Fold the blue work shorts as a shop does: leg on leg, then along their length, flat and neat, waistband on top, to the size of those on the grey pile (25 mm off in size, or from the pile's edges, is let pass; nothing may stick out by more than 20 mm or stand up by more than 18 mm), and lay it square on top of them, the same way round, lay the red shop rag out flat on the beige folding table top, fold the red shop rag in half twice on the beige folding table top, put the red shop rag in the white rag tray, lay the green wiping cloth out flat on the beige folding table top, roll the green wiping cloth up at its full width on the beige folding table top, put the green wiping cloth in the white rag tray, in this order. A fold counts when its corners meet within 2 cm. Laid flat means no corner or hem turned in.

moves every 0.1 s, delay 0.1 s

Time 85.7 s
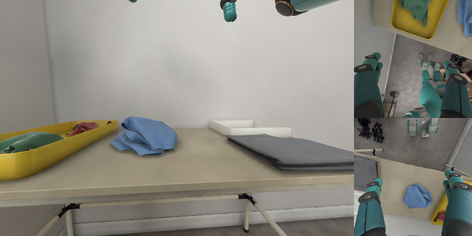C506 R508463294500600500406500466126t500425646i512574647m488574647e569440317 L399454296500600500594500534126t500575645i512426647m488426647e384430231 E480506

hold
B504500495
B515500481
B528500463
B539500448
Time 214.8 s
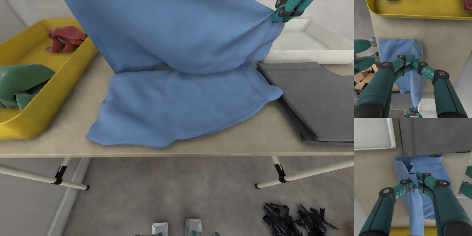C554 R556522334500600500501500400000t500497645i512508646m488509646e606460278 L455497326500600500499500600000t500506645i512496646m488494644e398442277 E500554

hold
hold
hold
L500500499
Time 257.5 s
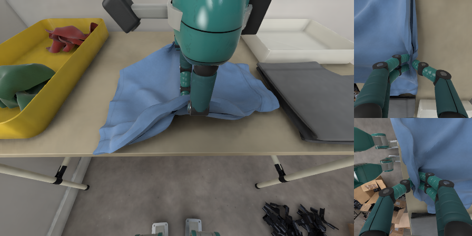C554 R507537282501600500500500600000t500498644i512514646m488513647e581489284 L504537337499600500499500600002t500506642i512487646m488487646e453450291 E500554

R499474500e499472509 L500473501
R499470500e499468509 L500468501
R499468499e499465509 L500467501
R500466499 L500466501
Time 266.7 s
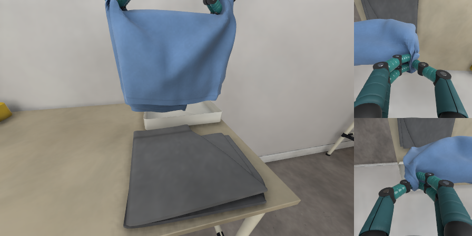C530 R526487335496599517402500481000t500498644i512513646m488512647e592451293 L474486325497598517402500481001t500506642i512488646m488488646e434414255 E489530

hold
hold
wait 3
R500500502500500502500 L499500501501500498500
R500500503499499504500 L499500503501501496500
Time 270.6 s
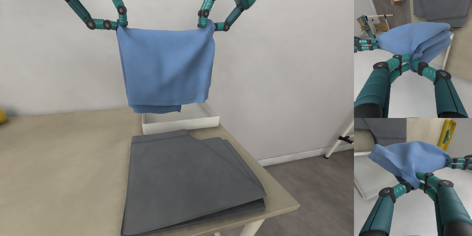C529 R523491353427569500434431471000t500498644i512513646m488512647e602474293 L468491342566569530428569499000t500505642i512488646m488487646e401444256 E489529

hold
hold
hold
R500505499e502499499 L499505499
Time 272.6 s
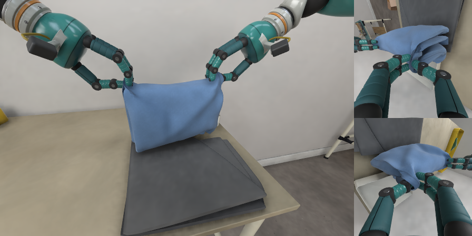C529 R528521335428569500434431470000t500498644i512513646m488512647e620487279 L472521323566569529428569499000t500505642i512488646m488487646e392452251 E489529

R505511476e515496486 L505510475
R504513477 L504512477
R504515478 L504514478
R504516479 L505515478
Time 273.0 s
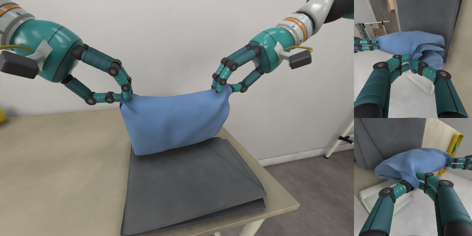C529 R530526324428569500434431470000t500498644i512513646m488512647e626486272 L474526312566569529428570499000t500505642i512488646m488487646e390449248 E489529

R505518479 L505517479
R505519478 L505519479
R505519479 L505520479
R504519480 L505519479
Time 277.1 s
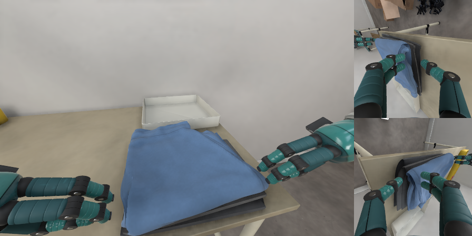C529 R551558291427569500434431471038t500469647i512524647m488524646e642484247 L470557274567569528428570499032t500525646i512476647m488476647e388458248 E489529

R512484503500500499500 L485485497
R509483503500501497500 L489484498500499503500
R506483502501501495500 L493483498499499505500
R505481502501501494500 L496481500499499506500
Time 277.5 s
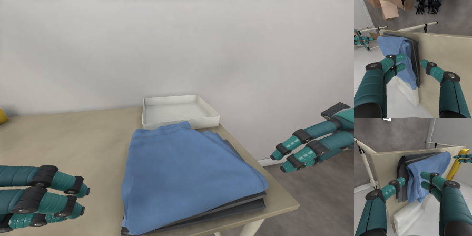C529 R556551293430571501432433471032t500475646i512524647m488524646e643476245 L465550273564571529426567499032t500525646i512476647m488476647e383452239 E489529

R504480503501502494500 L496482501499498507500e518464504
R502481503501502494500 L496483501499498507500e513471500
R501483502501501495500 L497485502499498506500
R500486502501500496500 L498487502499499504500
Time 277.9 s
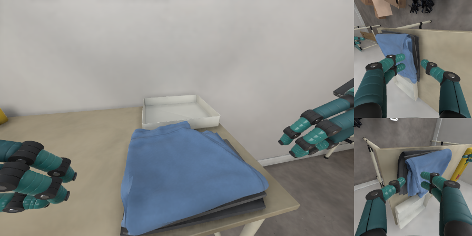C529 R558542294437577503425440472032t500475646i512524647m488524646e642465245 L462542273556577529420560496032t500525646i512476647m488476646e389437239 E489529

R500485503501501496500 L500486502499499504500
R500491501500501497500 L500491500
hold
hold
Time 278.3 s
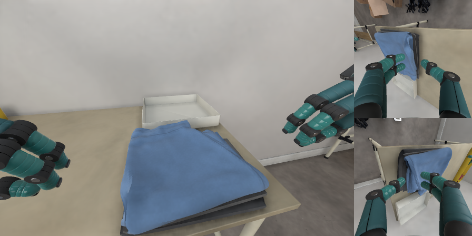C529 R558537295441580505422444472032t500475646i512524647m488524646e641459245 L462536274552580529418556494032t500525646i512476647m488476647e391431237 E489529

R500500500
hold
L501500501500501501500t500507500i500493500m500493500
L502500502501504503500t500510500i500490500m500489500
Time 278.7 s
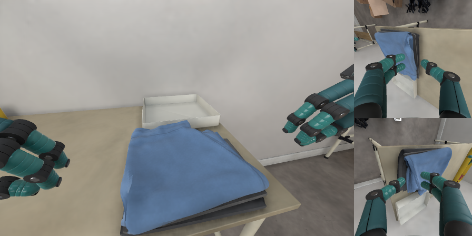C529 R558537295441580505422444472032t500475646i512524647m488524646e641459245 L462537274552580529417556494032t500525646i512476647m488476647e390431236 E489529

L504500503501506505500m500490500
L506500504502508506500
L507499505502511507500
L507499506502512509500
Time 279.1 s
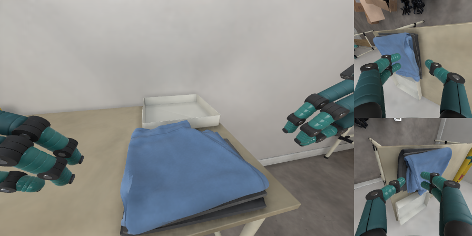C529 R558537295441580505422444472032t500475646i512524647m488524646e641459245 L464537275549583526413549505051t500535646i512467647m488466647e396427240 E489529

L507499506503512509500e526487513
L508500506503512509500e526489512
Re500499500 L508500506503513509500e529488513
L508502505502513509500e531489514
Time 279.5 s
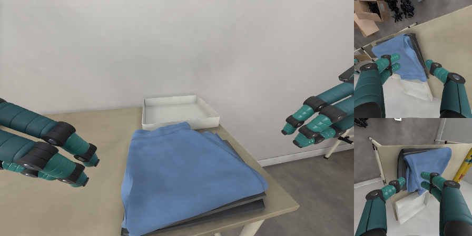C529 R554534294441580506422444472032t500475646i512524647m488524646e638458242 L464534278541589520410536524052t500535646i512466647m488466647e403419247 E489529

L507502505502512509500e531489511
L507497506503512509500e532487506
L508498504503513509500e533489506
L507501504502513510500e531492506
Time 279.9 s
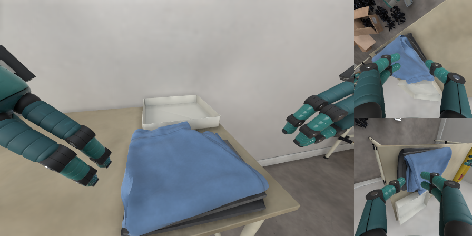C529 R558538294441580505422444472032t500475646i512524647m488524646e642461244 L470538280532593517412523541052t500535646i512466647m488466647e421417251 E489529

L506499507503513509500
L507500505502513508500
L507499505501514507500e485513505
L507501504499514506500e477520508
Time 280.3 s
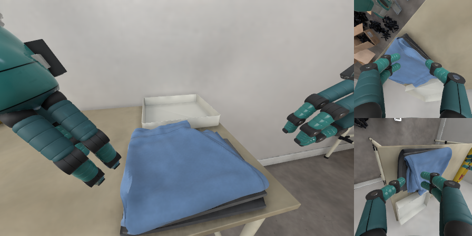C529 R558537295441580505422444472032t500475646i512524647m488524646e641459245 L473536282522596514420510559052t500535646i512466647m488466647e430414253 E489529

L507503505499514505500e483521510
L507507504498515505500
L507505505499515505500
L507506505499515506500
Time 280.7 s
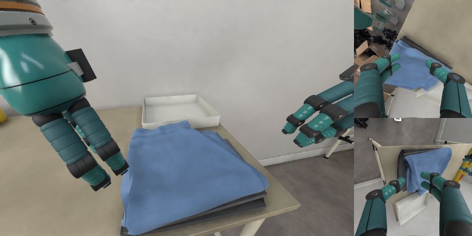C529 R558537295441580505422444472032t500475646i512524647m488524646e642460245 L476538284517598508434505575052t500535646i512466647m488466647e423423258 E489529

L507508504499515506500
L508509504499514505500
L508509504499514505500
L507509504499515505500
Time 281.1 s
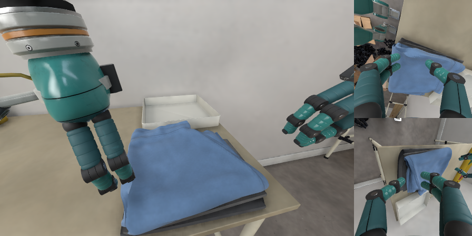C529 R558537295441580505422444472032t500475646i512524647m488524646e642460245 L480542286510599503452502588052t500535646i512466647m488466647e427429263 E489529

L507510504499514505500
L507510504500513505500
L506509503500511504500
L505507502500509503500e512505504
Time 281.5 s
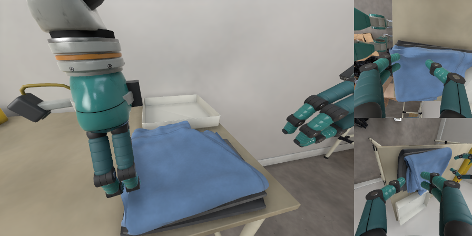C529 R558537295441580505422444472032t500475646i512524647m488524646e642460245 L483546287502600501472500596052t500535646i512466647m488466647e432434267 E489529

L503504501500506502500
hold
L500502500
L500500501500500500500
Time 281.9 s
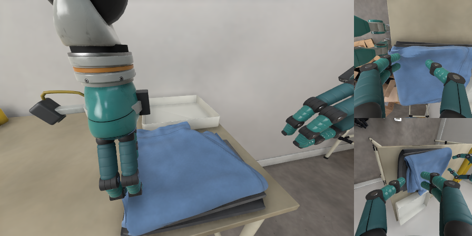C529 R558538295441580505422444472032t500475646i512524647m488524646e642461245 L484549288500600500479500598052t500535646i512466647m488466647e435436268 E489529

hold
hold
L500501500
L500503500
L500505499
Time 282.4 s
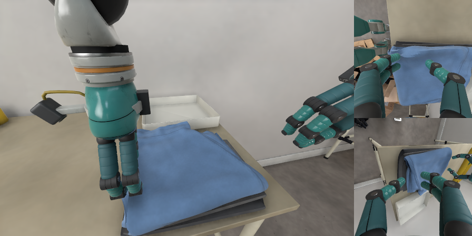C529 R558538295441580505422444472032t500475646i512524647m488524646e642461245 L484549288500600500479500598052t500535646i512466647m488466647e435436269 E489529

L500506499
L499506500
L499505501
L500505500
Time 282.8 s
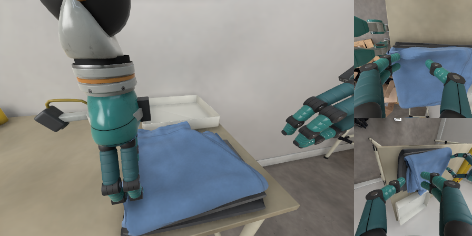C529 R558538295441580505422444472032t500475646i512524647m488524646e642461245 L483551288500600500479500598052t500535646i512466647m488466647e436438269 E489529

L500505500
L499506500
L499506500
L500506500
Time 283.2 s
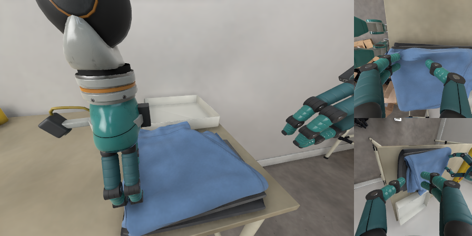C529 R558538295441580505422444472032t500475646i512524647m488524646e642461245 L483554288500600500479500598052t500535646i512466647m488466647e436440270 E489529

L500506500
L500506500e505502502
L500506500
L500505500
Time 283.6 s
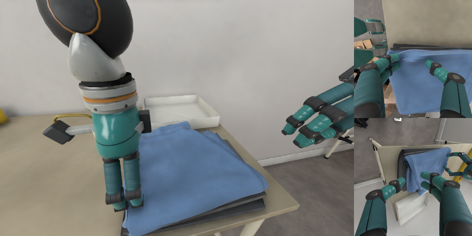C529 R558538295441580505422444472032t500475646i512524647m488524646e642461245 L483556288500600500479500598052t500535646i512466647m488466647e437441271 E489529

L500505500
L500506500i500499500
L499506501
L499505501
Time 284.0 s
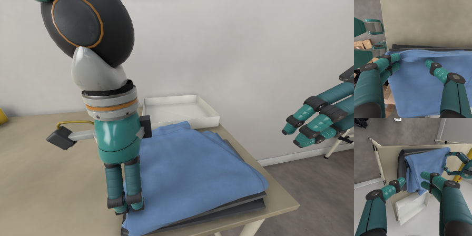C529 R558537295441580505422444472032t500475646i512524647m488524646e642461245 L483559288500600500479500598052t500535646i512466647m488466647e438442272 E489529

L500505500t500501500
L500506499
L499507499
L499508500
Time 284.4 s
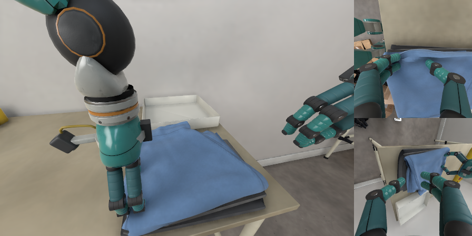C529 R558538295441580505422444472032t500475646i512524647m488524646e642461245 L483560288500600500479500598052t500535646i512467646m488466646e438444272 E489529

L499509499t500501499i500497501
L500499500
hold
Lt500501500i500496501m500499501
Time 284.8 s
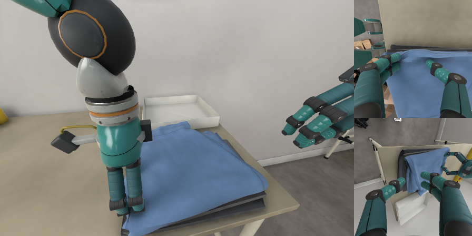C529 R558538295441580505422444472032t500475646i512524647m488524646e642461245 L483560288500600500479500598053t500536645i512466646m488466646e438444272 E489529

hold
L499501499
Lt500501501i500497501
Lt500500501
L497502499t500500501
L495502498499500501500
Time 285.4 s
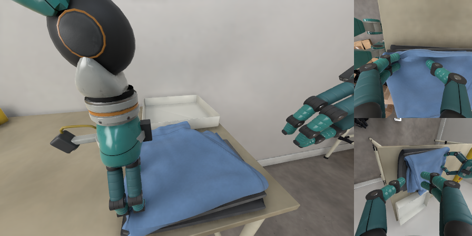C529 R558537295441580505422444472032t500475646i512524647m488524646e642461245 L483560288500600500479500598054t500536645i512465647m488465647e438444272 E489529

L494502497
L494502498
L494502498i500499500
L494501498
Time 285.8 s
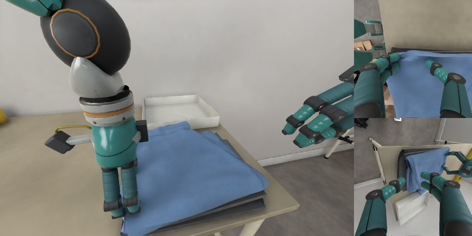C529 R558538295441580505422444472032t500475646i512524647m488524646e642461245 L481560288500600499479501598054t500536646i512464647m488466647e436444272 E489529

L494501498
L494501498
Li500501500
hold
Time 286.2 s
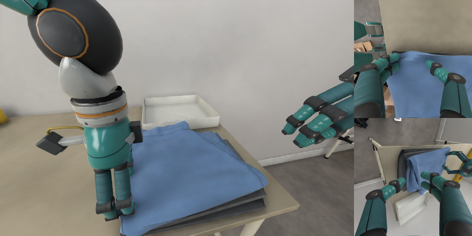C529 R558537295441580505422444472032t500475646i512524647m488524646e642461245 L479560287499600499479501598054t500536646i512464647m488466647e435444272 E489529

hold
L500495499500499500500t500499500
L499488499i500501500
L498482499501500500500e497485493
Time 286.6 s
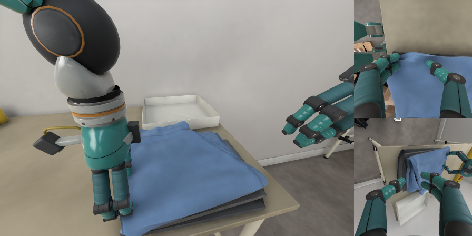C529 R558537295441580505422444472032t500475646i512524647m488524646e642461245 L479559287499600499478501598054t500536646i512465647m488466647e434443271 E489529

L497479499
L495477498
L491477498
L487479497
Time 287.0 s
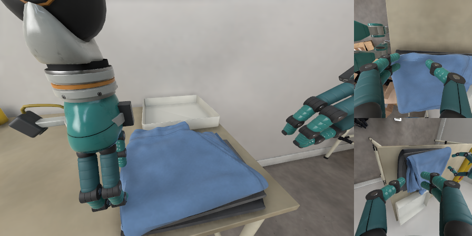C529 R558538295441580505422444472032t500475646i512524647m488524646e642461245 L477551286499600500478500598053t500535646i512465647m488465647e431436268 E489529

L485481497e484485487
L486486498
L489490498
L494496499
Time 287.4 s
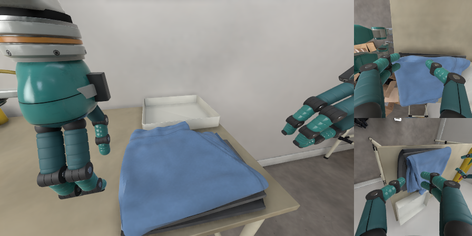C529 R558538295441580505422444472032t500475646i512524647m488524646e642461244 L471542285500600500478500598053t500535646i512465647m488465647e424430262 E489529

L498499500
L500500500
hold
Rt500496500i500504500m500504500 Lt500495500i500505500m500505500
R497500503499502499500t500488500i500513500m500512500 Lt500487500i500513500m500512500
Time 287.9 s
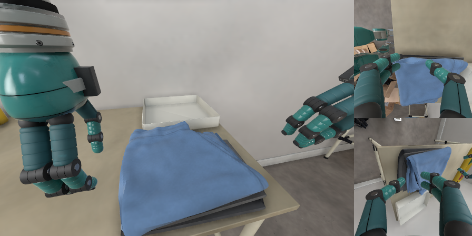C529 R558538295441580505422444472032t500475646i512524647m488524646e642461244 L470541285499600500478500598053t500535646i512465647m488465647e422430261 E489529

R493500506497505497500t500482500i500519500m500519500 L502501499m500513500
R489500510495508496500 L503501499t500495499i500504499m500504499
R486500514495510495500m500510500 L504501499t500486496i500512497m500512497
R484501516494512495500 L504501498t500495499i500504499m500504499
